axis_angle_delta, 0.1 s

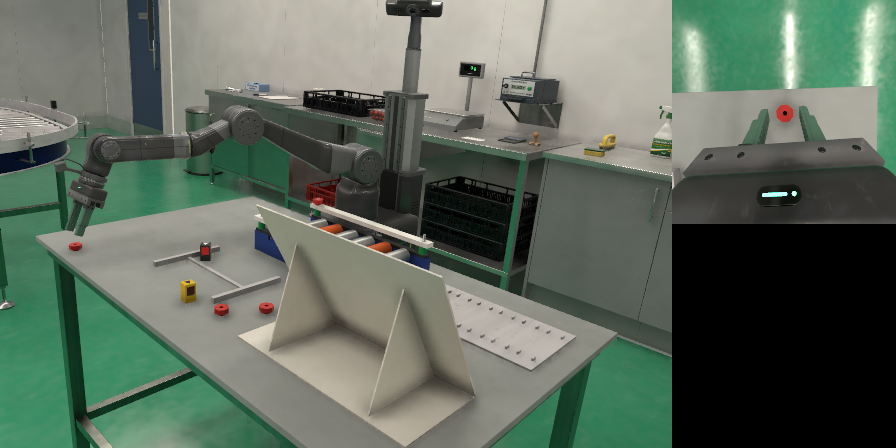R 891 -234 58, 41 2 -91, 5 -100 -1, 43. Base. Camera 1420 1218 569, -68 -66 -31, -71 71 6

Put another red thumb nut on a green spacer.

position: 0.2 0.0 -0.9; rotation: 0.03 -1.00 0.00 0.7
